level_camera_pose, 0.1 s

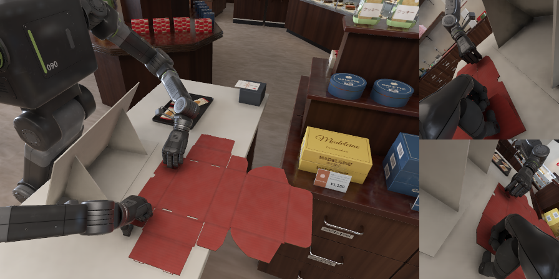R -214 673 448, 5 100 4, 31 -6 95, 0, tips 17 24 106, 20 34 76, 6 43 74, -10 40 66, -21 39 60. L -137 664 675, -5 98 -19, 30 20 93, 0, tips 18 -26 103, 19 -33 76, 6 -44 74, -10 -40 66, -22 -39 59. Base. Camera 1470, 0 62 78, 100 -1 0
R446668362505600504531494595000t500500500i500500500m500500500r500500500l500500500 L466666419495598481530520593000t500500500i500500500m500500500r500500500l500500500 B500500500

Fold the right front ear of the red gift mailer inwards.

R447668363505600504531494595000i500500501r500500499 L465668419494598480530521593000t500502503i500499500r499500500
